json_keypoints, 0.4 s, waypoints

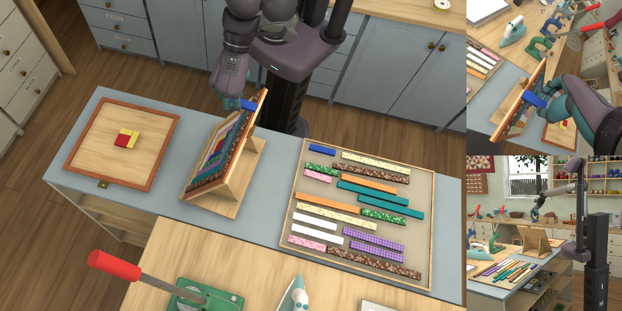R 453 193 1222, -14 -5 -99, 90 41 -14, 17, tips 15 30 124, 24 62 125, 6 61 125, -10 43 56, -22 42 51. Base. Camera 819 525 1894, -33 -31 -89, -70 72 1
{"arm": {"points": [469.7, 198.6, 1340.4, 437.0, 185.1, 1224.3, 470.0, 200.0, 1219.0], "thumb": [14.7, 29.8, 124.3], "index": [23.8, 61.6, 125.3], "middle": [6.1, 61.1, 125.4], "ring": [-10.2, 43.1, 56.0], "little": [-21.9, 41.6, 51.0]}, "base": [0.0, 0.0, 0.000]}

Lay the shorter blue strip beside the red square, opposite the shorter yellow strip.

{"arm": {"points": [569.5, 86.6, 1245.5, 537.1, 70.5, 1130.5, 555.9, 80.1, 1125.9], "thumb": [15.9, 41.1, 121.5], "index": [23.3, 56.9, 123.4], "middle": [5.8, 56.0, 123.4], "ring": [-10.6, 42.6, 55.6], "little": [-21.5, 41.6, 50.9]}, "base": [0.0, 0.2, 0.000]}
